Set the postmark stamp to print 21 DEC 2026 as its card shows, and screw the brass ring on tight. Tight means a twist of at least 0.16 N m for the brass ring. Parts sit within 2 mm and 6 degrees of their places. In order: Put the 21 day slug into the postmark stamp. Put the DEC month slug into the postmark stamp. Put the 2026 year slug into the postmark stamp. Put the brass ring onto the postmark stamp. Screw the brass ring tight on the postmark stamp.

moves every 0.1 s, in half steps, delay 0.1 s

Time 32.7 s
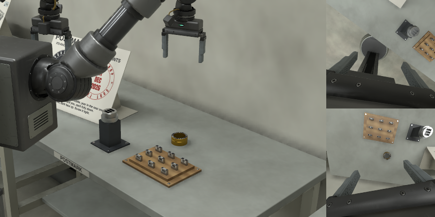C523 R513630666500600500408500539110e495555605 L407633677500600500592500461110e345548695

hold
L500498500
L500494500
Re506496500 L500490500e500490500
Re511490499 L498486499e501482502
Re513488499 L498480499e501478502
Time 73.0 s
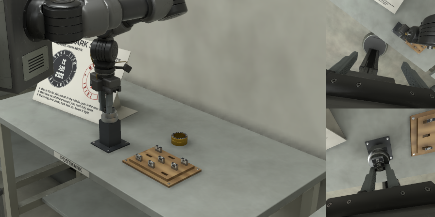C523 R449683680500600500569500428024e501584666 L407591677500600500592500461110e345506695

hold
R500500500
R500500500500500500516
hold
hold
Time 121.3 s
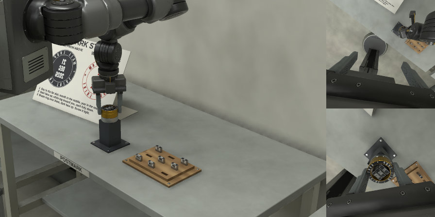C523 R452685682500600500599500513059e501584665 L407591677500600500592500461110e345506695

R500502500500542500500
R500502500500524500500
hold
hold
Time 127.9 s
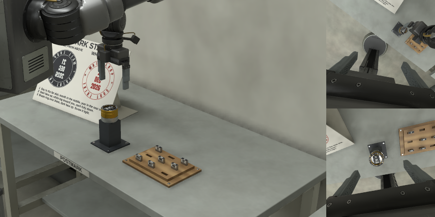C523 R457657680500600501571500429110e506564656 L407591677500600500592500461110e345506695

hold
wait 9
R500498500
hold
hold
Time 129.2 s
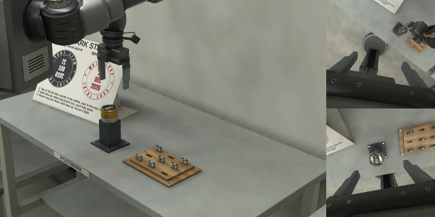C523 R457657680500600500571500429110e506564656 L407591677500600500592500461110e345506695

done
